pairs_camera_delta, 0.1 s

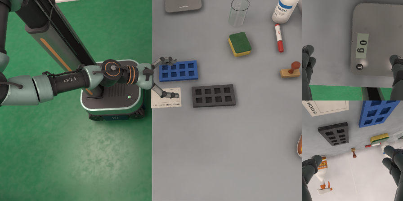R 79 -79 814, 89 2 45, -9 -97 23, 108, tips 0 -63 145, 12 62 147, -12 62 147. L 140 -640 1109, 15 40 90, 0 91 -40, 126, tips 0 75 145, 12 -74 147, -12 -74 147. Camera 1682, -15 -40 -90

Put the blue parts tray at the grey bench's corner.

R: position x=-9 y=-13 z=+8 rotation rx=-1.6 ry=+1.5 rz=+2.9 grip=+1 thumb thumb_x=+0 thumb_y=+0 thumb_z=+1 index index_x=+0 index_y=+0 index_z=+0 middle middle_x=+0 middle_y=+0 middle_z=+0 | L: position x=+0 y=+0 z=+0 rotation rx=-0.1 ry=+0.1 rz=+0.0
